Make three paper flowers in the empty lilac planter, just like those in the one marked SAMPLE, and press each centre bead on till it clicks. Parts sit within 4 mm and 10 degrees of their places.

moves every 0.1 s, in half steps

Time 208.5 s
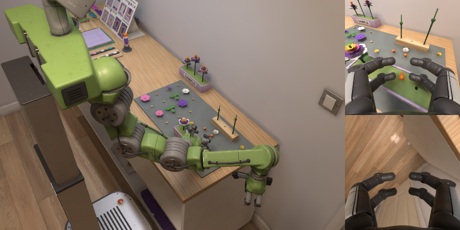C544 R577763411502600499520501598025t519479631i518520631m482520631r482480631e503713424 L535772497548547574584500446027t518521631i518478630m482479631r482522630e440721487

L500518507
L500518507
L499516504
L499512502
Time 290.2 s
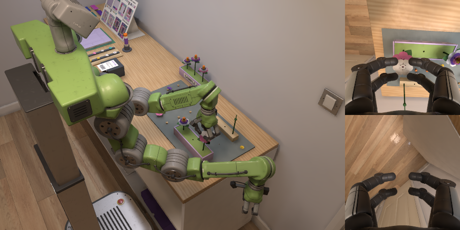C544 R578778410502600499521501598024t519480630i518520630m482520631r482480631e503729423 L539755484502600503442499582019t518519630i518484629m482484630r482518631e465716497

L494502501
L494502501
hold
L496500502
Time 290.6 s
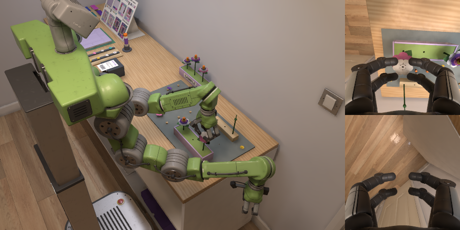C544 R578778410502600499521501598024t519480630i518520630m482520631r482480631e503729423 L539756484502600502442499582019t518519630i518484629m482484630r482518631e465717497

hold
hold
L497498500
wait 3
L496502502t500499500r500496498
L497506500m500503499
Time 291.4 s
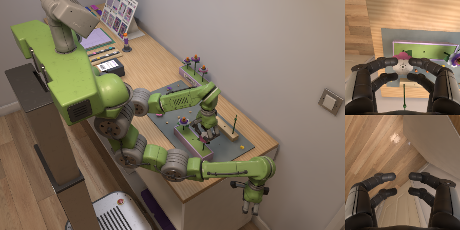C544 R578778410502600499521501598024t519480630i518520630m482520631r482480631e503729423 L539756484502600502442499582019t518518630i518484629m482484630r482517631e465717498

L497508500
L496508499t500499499i500502499
L494508501
L494510501
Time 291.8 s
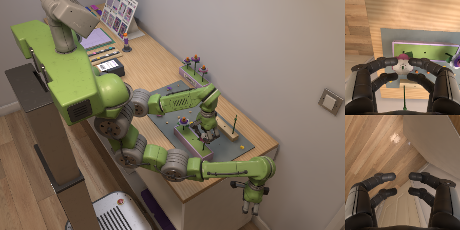C544 R578778410502600499521501598024t519480630i518520630m482520631r482480631e503729423 L539758484502600502442499582019t518518630i518484630m482484630r482517631e465718497

L496508502
L496506502m500502499r500497499
Li500501500m500501500r500499500
Lt500501500i500499500m500499500r500501500
